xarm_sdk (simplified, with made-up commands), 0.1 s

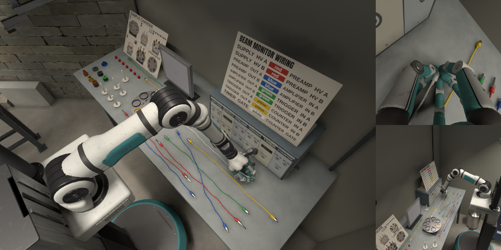R 620 -288 23, 13 -71 -70, -97 4 -22, 13, tips 0 -14 145, 13 -4 144, 7 10 144, -7 16 146, -15 -8 146. Base. Camera 186 -435 1064, 34 46 -82, 74 -67 -7
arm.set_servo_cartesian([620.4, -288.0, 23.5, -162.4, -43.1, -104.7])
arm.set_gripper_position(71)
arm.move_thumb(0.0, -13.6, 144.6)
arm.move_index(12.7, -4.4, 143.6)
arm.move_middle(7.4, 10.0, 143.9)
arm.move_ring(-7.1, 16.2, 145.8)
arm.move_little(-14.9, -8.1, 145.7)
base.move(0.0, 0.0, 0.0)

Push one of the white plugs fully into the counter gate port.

arm.set_servo_cartesian([620.9, -287.0, 23.6, -162.4, -43.1, -104.7])
arm.set_gripper_position(49)
arm.move_thumb(0.0, -13.1, 144.4)
arm.move_index(11.9, -4.2, 143.4)
arm.move_middle(7.5, 10.0, 143.8)
arm.move_ring(-7.6, 11.2, 144.1)
arm.move_little(-12.3, -3.7, 144.0)
